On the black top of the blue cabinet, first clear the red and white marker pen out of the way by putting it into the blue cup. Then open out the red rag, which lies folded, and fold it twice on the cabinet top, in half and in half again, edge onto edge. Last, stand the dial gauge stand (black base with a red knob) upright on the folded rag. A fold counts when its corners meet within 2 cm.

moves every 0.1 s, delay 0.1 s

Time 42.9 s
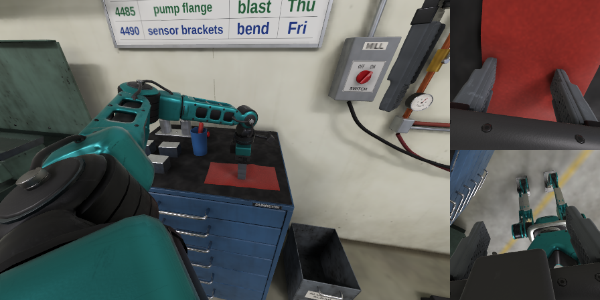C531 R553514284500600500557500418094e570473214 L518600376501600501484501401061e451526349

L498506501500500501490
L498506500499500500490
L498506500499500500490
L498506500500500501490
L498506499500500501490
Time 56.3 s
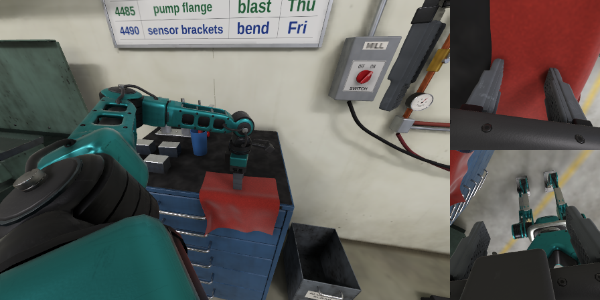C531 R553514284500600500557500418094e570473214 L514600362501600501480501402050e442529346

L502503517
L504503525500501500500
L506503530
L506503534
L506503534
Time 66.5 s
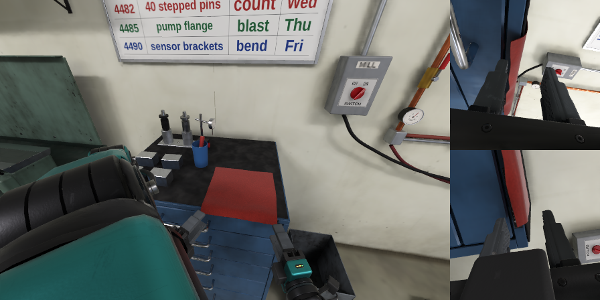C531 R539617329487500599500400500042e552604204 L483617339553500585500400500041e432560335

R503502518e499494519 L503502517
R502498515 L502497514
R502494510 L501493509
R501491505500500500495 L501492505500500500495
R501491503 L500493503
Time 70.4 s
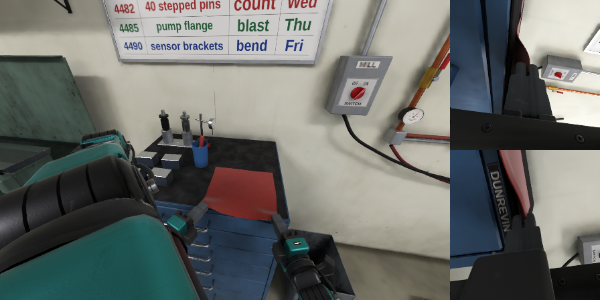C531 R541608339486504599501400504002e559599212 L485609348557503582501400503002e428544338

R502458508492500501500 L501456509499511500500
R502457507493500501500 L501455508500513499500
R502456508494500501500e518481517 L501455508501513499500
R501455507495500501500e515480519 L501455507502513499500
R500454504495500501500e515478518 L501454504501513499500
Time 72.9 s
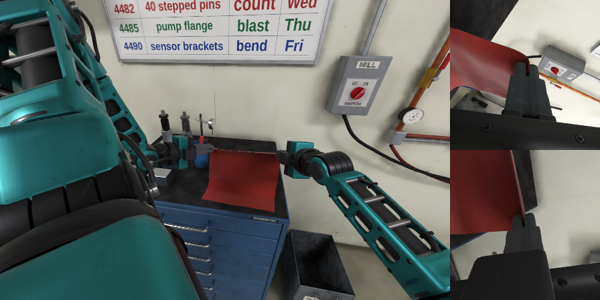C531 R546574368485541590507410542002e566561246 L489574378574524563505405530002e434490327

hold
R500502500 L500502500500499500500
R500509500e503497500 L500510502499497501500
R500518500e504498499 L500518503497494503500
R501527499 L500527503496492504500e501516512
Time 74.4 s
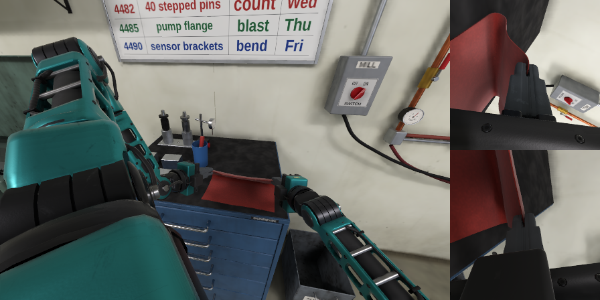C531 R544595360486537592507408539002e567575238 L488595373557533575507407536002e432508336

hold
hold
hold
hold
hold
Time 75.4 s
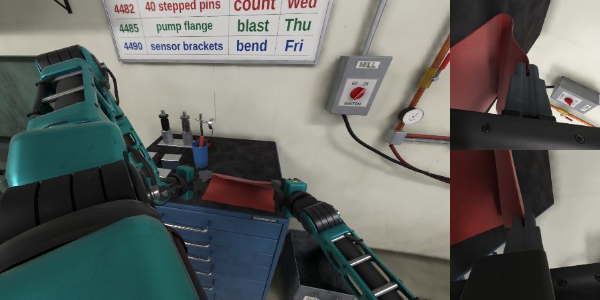C531 R543599357486535593506407536002e567580234 L486599369555533577506407535002e431512337

R496519485502500500500 L495518484501498500500
R496520487501500500500 L496520486501498500500
R497519490501500500500 L497519490
R498517493 L498518493
R500514496 L499514496
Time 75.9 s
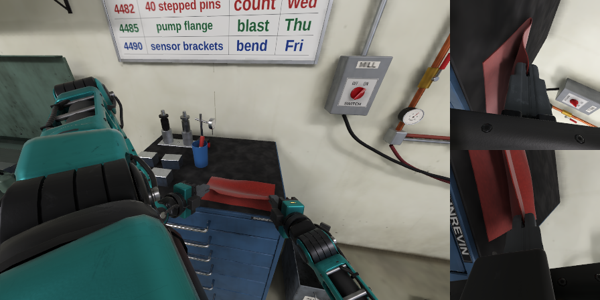C531 R541609350486533594506406534002e564588227 L484609362552532579506406534002e429526339

R500510499 L500510498
R500506499 L500505499
hold
R500500500 L500500500
hold
hold
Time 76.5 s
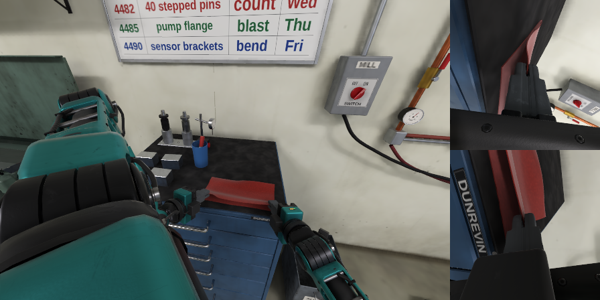C531 R541612350486533593506406534002e564588226 L484612362552532579506406534002e429529339

hold
R500499500500500500514 L500500500500500500514
hold
L500499500
hold
hold
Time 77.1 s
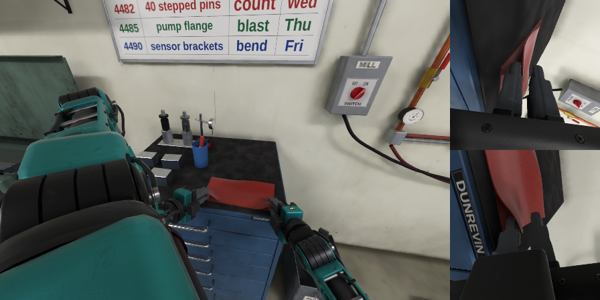C531 R541612350486532594506406534016e564588227 L484611362552532579506406534016e429528339

hold
R500500500
R500499500 L500499500
R500498500 L500498500
R500497500 L500497500
R500497500 L500497500
hold
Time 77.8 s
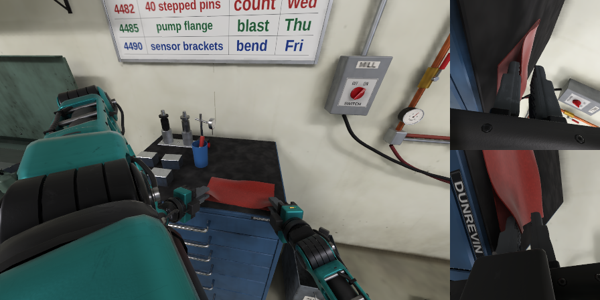C531 R541611350486533593506406534016e564588226 L484610362552532579506406534016e429527339

hold
hold
R506500498 L493500500
R513500494 L486500499
R518499488 L482498499
R519498481500500500511 L482495498500500500511
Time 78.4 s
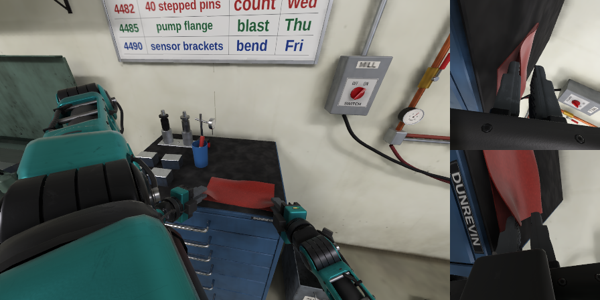C531 R545610348486533593506406534016e569588224 L480610361553532579506406534016e429525339

R516496472 L486491498
R512494464500499500518 L490486497500500500518
R510493458 L494483497
R507492457500500500506 L497482497500500500506
R505493463e507508464 L499484498
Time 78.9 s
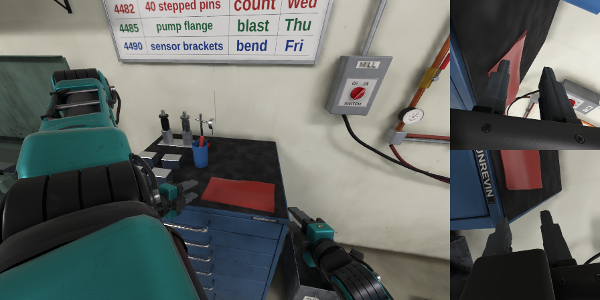C531 R553607329486533593505406534041e579591204 L474603360553532579506406534041e431515339

R504494472 L499488499
R502497486 L499494499
R501499496
hold
hold
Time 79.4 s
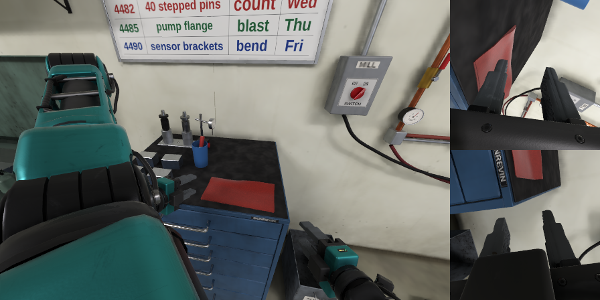C531 R554605319486533593505406534042e580592197 L474599359553532579506406534042e432512338

R504497499 L504500501501501504500
R510494498 L508500502502503508504
R515492497500499501500 L512500502503505512500
R518490496 L513500502503506515506
R519489496500499500500 L514500502503506516500
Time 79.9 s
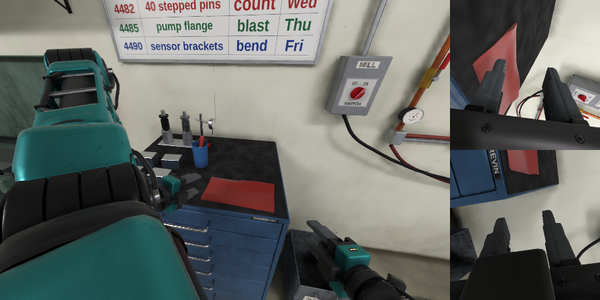C531 R560602318485533593506406534042e586588195 L478599360552538577524407529048e433509338

R519489495500499500500 L514500502503507516503
R520489495500499500500 L514500503503507516500
R520489496500499501500 L514500503503506516500
R519489496500499501500 L514500503503506516500e509492502
R519489496500499500500 L514500503503507516505
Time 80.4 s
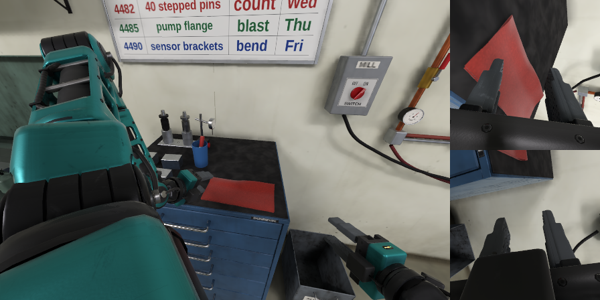C531 R571596315483532593506406534042e596577192 L486599362547549573554418519051e437504338

R519490495500498500500 L514500503504507516500
R519489495 L514500503504506516500
R520489496 L513500503503506517500
R518490496500499500500 L512499502503506515500
R511493497 L508499501502504509500e500500500
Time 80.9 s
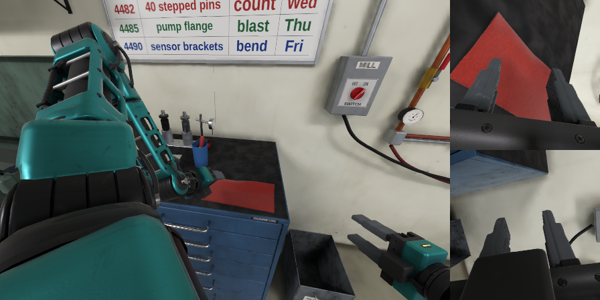C531 R581590313481532593505406534042e604563190 L494599364540557572578438506056e441502339

L502500501500501503503e489505496
L499500500500500500500e484507495
Le485508495
Le486508495
R505497499 L505501501501502504500
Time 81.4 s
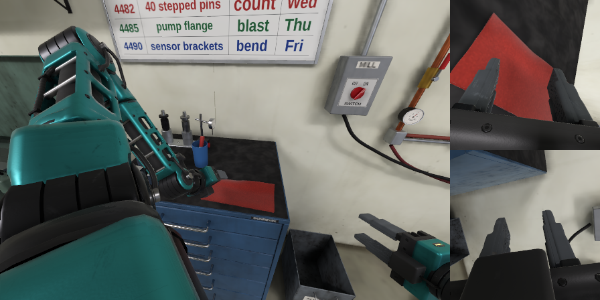C531 R582589313481532593505406534042e605561190 L494599364539558571580440505059e434505337

R513492497500499501500 L510502502502504511500
R517490497500498501500 L514504503503505515500
R520489497 L515505502503506514500
R521489496500500500500 L514507502503506513500e498525507
R523488494 L516508502503506514500
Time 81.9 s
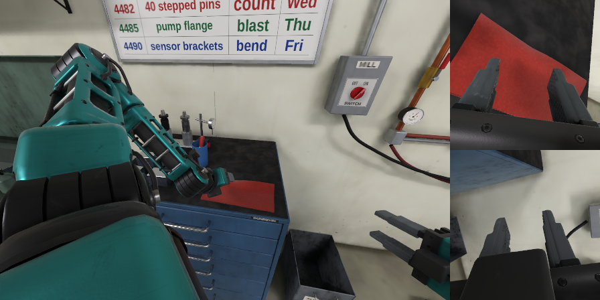C531 R591584311479531593506406533042e610533195 L501601365531563571592461494059e435514340

R524487493500499500500 L519510502503506515500
R524486494 L519511503504506516500
R523487495499498500500e497480501 L518511503504506516500
R521488495e498487499 L516511502503506515500
R520490495500499501500e499492497 L516511501503506513500
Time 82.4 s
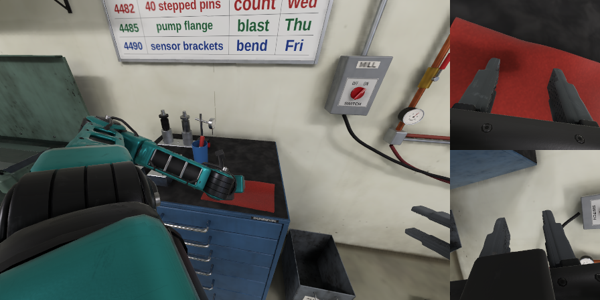C531 R604576307477532592505406534042e609518196 L511607366520567572598490483059e430552337

R514492497e499494498 L513513501502505510500
R508496498e500498499 L508514501501503506500
Re500500499 L504513501501501502500
L502510500
R500500500 L504506499
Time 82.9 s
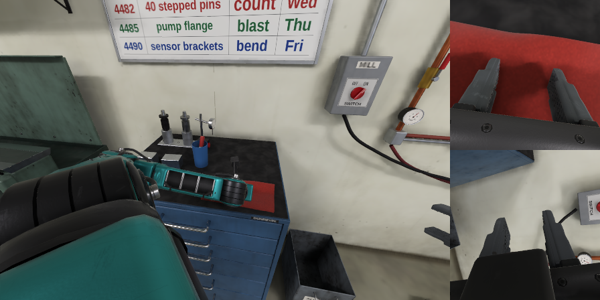C531 R608574306476531592506406534042e608517195 L515614366516567572598500478059e434564334

L508502496500499500500
L513502493
L517502492500498500500
L518502491
L519502490499498500500
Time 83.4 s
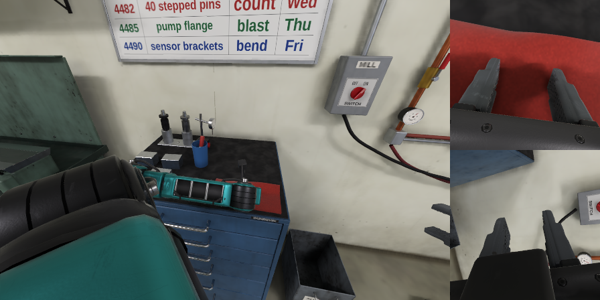C531 R608574306476531592506406533042e608517196 L523614363515566573598500480058e441574332

L518502490499498500500
L517502491500498500500
L515502493
L512502494499499501500
hold
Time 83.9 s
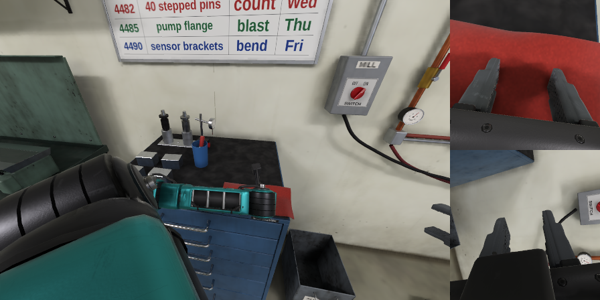C531 R608574306476531592506406533042e608517195 L531614359512567574599500483058e452582330

hold
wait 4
L500501499
L501495499500500500497
L503487499500501501495
L507482499502503503496
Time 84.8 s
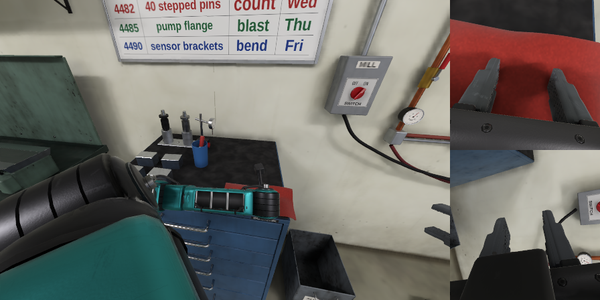C531 R608574306476531592506406534042e608517195 L532612358512567573599501483059e453582331

L510482499504504506500
L513486498505507510500
L515490497507509512500
L515492497508510513500
L515493497508510513500
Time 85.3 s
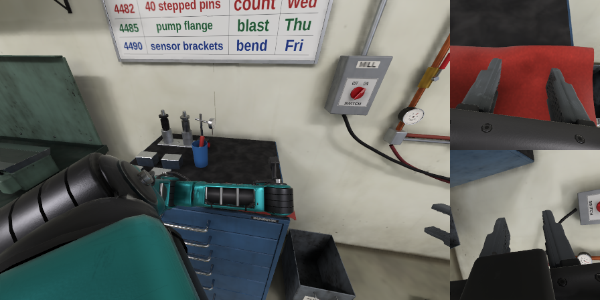C531 R608574306476531592506406533042e608517195 L539604357511561578594519472055e463582333

L516493496507510513500
L516493496507510513497
L516492497508510513500
L516493497508510514500
L516495497508509514500
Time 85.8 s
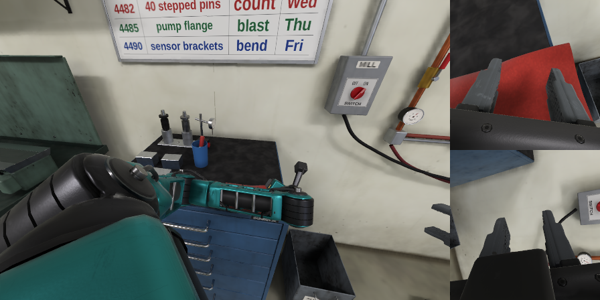C531 R608574306476531592506406533042e608517195 L547600355512552585579546460052e473580335

L516496497508508513500
L516498497509508513500
L516501497509507514500
L515503497509506514500
L516503497510506514500
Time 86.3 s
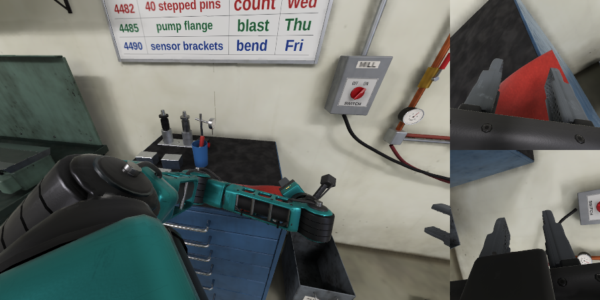C531 R608574306476531592506406534042e608517195 L556599353513541591557572460052e483579335

L516502498510505514500
L516502498510505514500
L516503497510506514500
L516504497510506514500
L515506497510505514500
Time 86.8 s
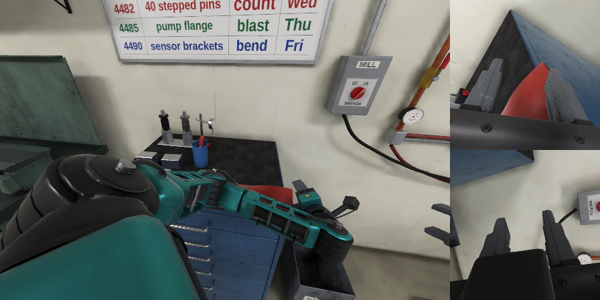C531 R608574306476531592506406534042e608517195 L565601352513525596531591472052e493578332

L514508497511505514500
L512514498511504513500
L510518499511502512500
L507522499511502510500
L503524500509502507500
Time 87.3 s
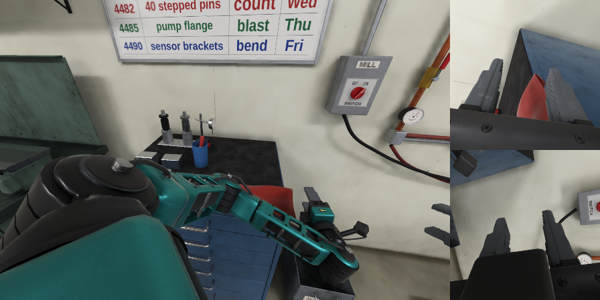C531 R608574306476531592506406534042e608517195 L572608351515508598505599491052e501580327

L499523501506501504500
L498518501503500502500
L498510500
L499503500500500500500
hold
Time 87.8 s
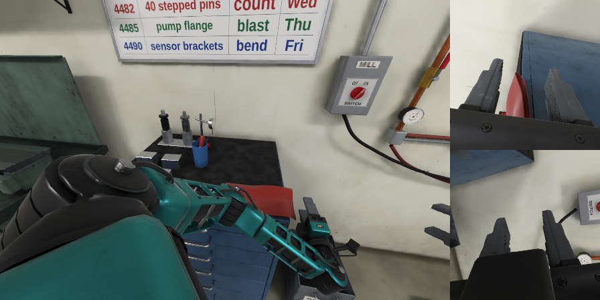C531 R608574306476531592506406534042e608517195 L572617351516500599499600500052e502583323

hold
L495500502
L489500504
L484500505
L482500506500500500495
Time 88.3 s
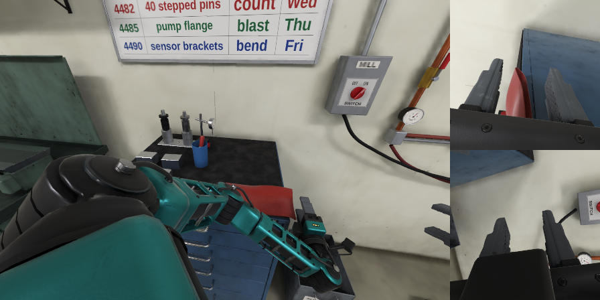C531 R608574306476531592506406533042e608517195 L567617353516501599500600500052e498583325

L484499505
L488498503
L493498502501500500495
hold
L499499500500500500495
